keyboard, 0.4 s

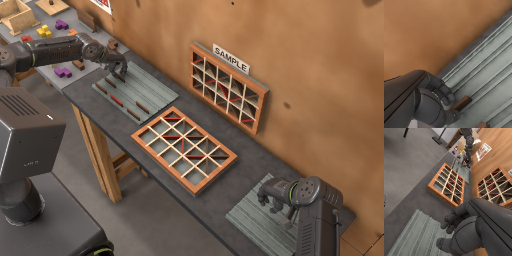R 198 864 453, 0 100 0, -57 0 82, 14, tips 13 26 104, 20 53 105, 5 53 105, -9 33 55, -17 33 50. L -266 963 1043, 0 100 -1, -69 -1 -72, 15, tips 13 -26 105, 20 -53 105, 6 -54 105, -8 -34 55, -18 -33 50. Base. Camera 995, 0 78 63, 100 0 0

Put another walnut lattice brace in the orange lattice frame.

L> f4
